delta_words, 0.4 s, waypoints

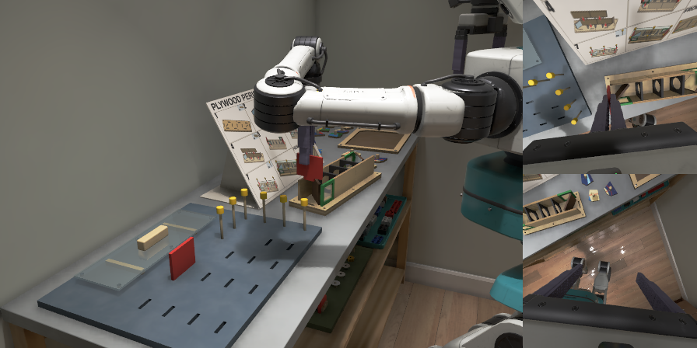R 553 187 1216, 0 100 0, 88 0 48, 128. L 101 347 1081, 0 100 0, 61 0 79, 5. Base. Camera 483, -1 34 94, 100 2 0

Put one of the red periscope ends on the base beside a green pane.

R right 0 L left 1 down 19 near 2 tipaway 0 close 5 B500500500
